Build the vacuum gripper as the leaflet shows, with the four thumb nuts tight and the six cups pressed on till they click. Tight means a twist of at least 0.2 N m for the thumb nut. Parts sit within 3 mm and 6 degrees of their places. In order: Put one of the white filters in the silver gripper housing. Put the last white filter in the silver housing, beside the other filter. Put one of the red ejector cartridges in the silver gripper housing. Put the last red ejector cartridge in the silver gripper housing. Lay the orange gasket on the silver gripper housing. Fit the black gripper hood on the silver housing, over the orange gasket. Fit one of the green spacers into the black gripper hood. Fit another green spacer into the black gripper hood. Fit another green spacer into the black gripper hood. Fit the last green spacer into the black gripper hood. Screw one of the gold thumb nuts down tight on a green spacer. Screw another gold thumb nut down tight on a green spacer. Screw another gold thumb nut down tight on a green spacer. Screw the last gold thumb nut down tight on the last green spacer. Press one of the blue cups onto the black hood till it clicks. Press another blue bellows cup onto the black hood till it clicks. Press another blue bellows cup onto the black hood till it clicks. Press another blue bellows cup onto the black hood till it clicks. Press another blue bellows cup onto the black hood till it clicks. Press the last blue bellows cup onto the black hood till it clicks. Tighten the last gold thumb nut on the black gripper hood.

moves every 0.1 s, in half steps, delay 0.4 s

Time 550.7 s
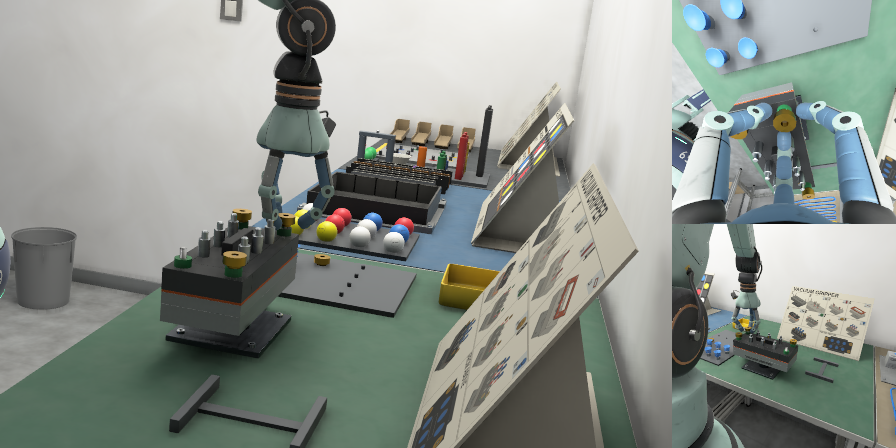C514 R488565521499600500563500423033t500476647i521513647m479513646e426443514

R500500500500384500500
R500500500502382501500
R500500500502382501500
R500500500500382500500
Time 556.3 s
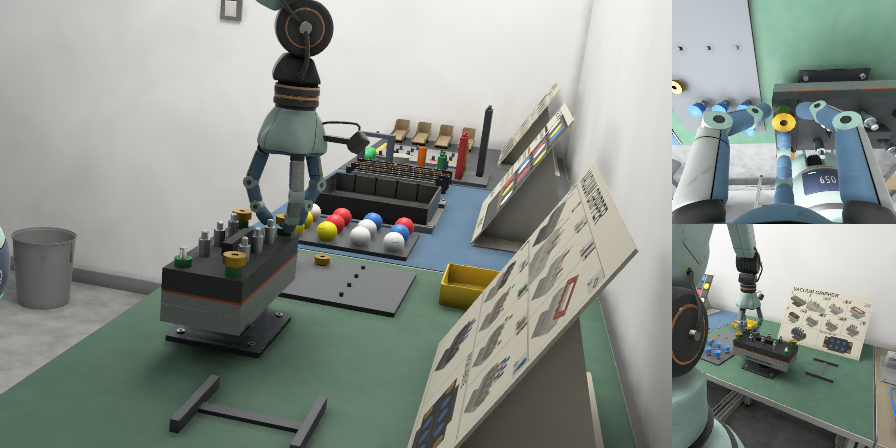C514 R488565521500600500438500421034t500475646i522512646m479513647e426443513

R500500500501380498500
R500500500502384501500
R500500500502384501500m499501500
R500500500500382500500
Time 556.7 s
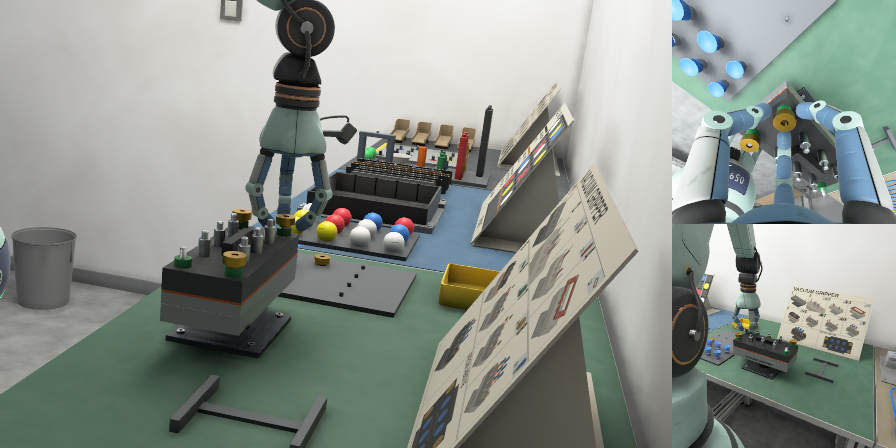C514 R488565521500600500523500403034t500475646i522512646m479513647e426443514

R500500500500382500500
R500500500500382500500
R500500500500382500500
R500500500502382501500
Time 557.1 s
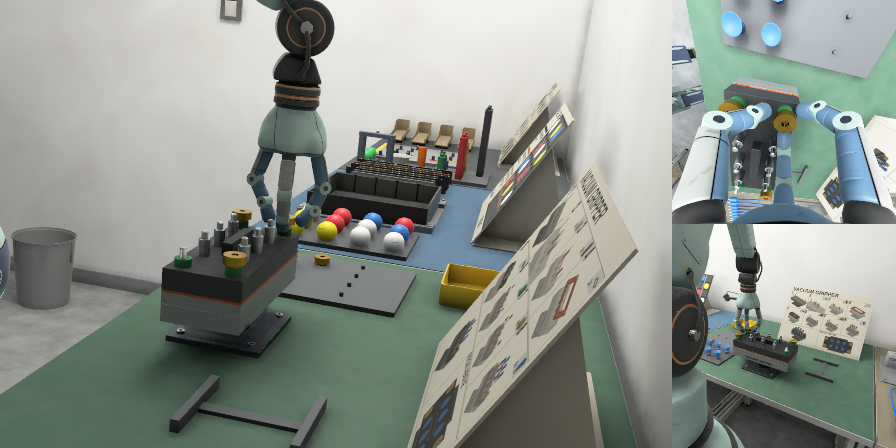C514 R488565521500600500586500448033t500475646i522512646m479512647e426443514

R500500500502384501500
R500500500500382500500
R500500500501382498500
R500500500500382500500
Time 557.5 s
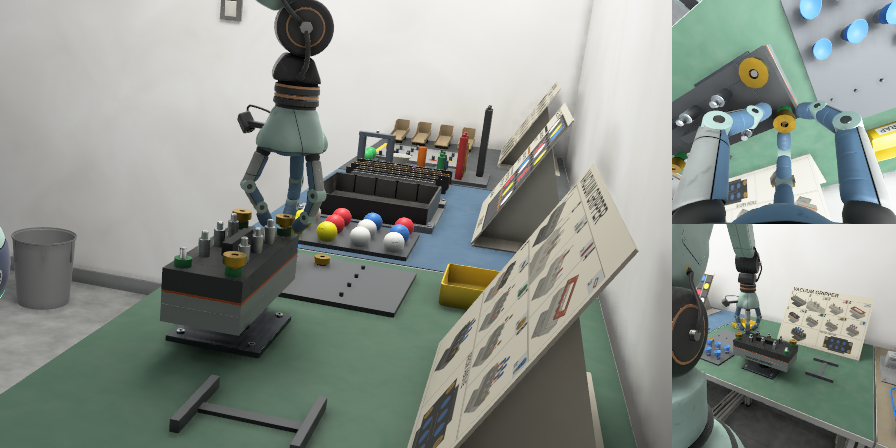C514 R488565521500600499594500535034t500475646i522512646m478512647e426443514

R500500500500384500500
R502500501500382500500
R500500500500384500500
R500500500502384501500t500505500i496498500m505497500
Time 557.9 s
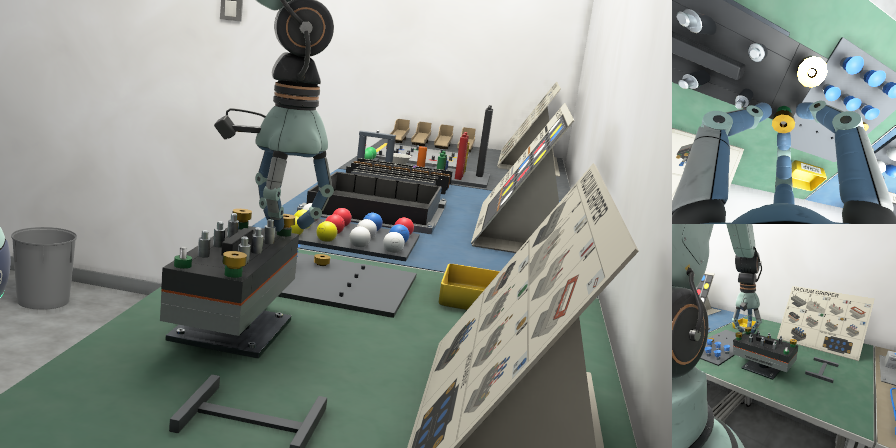C514 R488565521500600500520500598034t500475646i522512646m478512647e426443514

R500500500502384501500
R500500500501390498500t500505500i496498500m505497500
R500500500501432498500t500505500i496498500m505497500
R498500499500478500500t500500499i496498500m505497500
